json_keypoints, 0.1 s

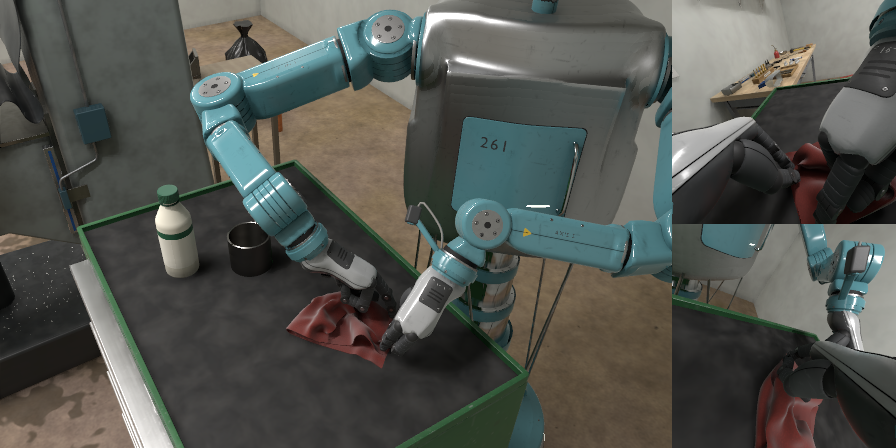R 404 -227 9, 0 3 -100, 7 100 3, 0, tips 33 78 94, 28 110 121, 5 41 64. L 460 -161 15, -6 -41 -91, -99 13 1, 0, tips 17 -36 125, 17 -50 125, 7 -45 63. Camera 1059 -100 687, -78 -18 -61, -23 97 0
{"right": {"points": [404.4, -229.8, 128.8, 403.4, -236.7, 8.6, 404.8, -216.7, 9.1], "thumb": [32.8, 78.4, 94.0], "index": [28.5, 109.9, 121.3], "middle": [5.1, 40.6, 63.7]}, "left": {"points": [467.5, -111.9, 124.1, 450.3, -159.6, 14.9, 470.1, -162.3, 14.7], "thumb": [17.0, -36.1, 124.8], "index": [17.0, -50.3, 125.3], "middle": [6.6, -44.6, 63.1]}}

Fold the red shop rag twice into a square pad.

{"right": {"points": [404.8, -229.6, 127.5, 403.7, -237.0, 7.3, 405.1, -217.1, 7.7], "thumb": [32.7, 78.3, 94.0], "index": [29.5, 109.9, 121.3], "middle": [5.1, 40.7, 63.7]}, "left": {"points": [471.7, -111.2, 121.1, 447.0, -158.3, 12.2, 481.1, -161.7, 11.4], "thumb": [15.0, -23.1, 123.8], "index": [15.0, -71.3, 126.3], "middle": [6.6, -43.6, 73.1]}}
